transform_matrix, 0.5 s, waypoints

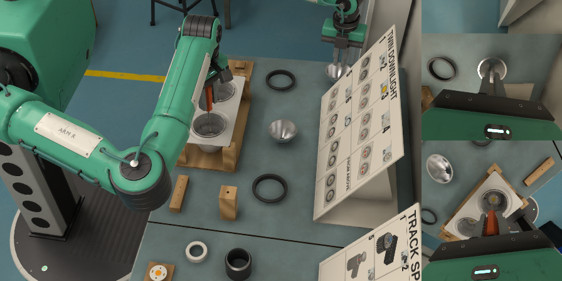R 490 -33 957, 0 0 -100, -58 -82 0, 25. L 806 251 881, 0 0 -100, 98 -17 0, 9. Base. Camera 738 -957 1868, -18 65 -74, 98 19 -6
right matrix: 0.816 -0.577 0.005 0.490 -0.577 -0.816 -0.004 -0.033 0.006 0.000 -1.000 0.957; gripper: 0.025
left matrix: 0.173 0.985 -0.005 0.806 0.985 -0.173 -0.001 0.251 -0.002 -0.004 -1.000 0.881; gripper: 0.009
base: 0.000 0.000 0.000

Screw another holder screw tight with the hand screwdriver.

right matrix: 0.919 -0.395 0.003 0.491 -0.395 -0.919 0.006 -0.029 0.001 -0.007 -1.000 0.955; gripper: 0.000
left gripper: 0.010
